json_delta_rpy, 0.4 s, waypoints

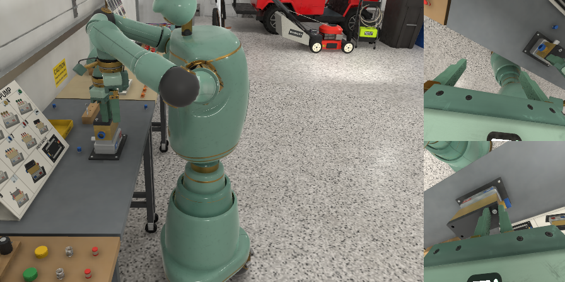R 383 73 1007, 0 0 -100, 41 91 0, 18. L 350 271 1122, 0 0 -100, 5 -100 0, 110. Base. Camera 331 1276 1567, -24 -84 -49, -97 25 4

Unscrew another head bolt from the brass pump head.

{"right": {"position": {"x": -0.3, "y": 0.0, "z": -0.4}, "rotation": {"roll": -0.1, "pitch": 0.1, "yaw": -48.8}}, "left": {"position": {"x": 0.0, "y": -0.1, "z": 0.1}}, "base": {"forward": 0.0, "left": 0.2, "turn_left": 0.0}}
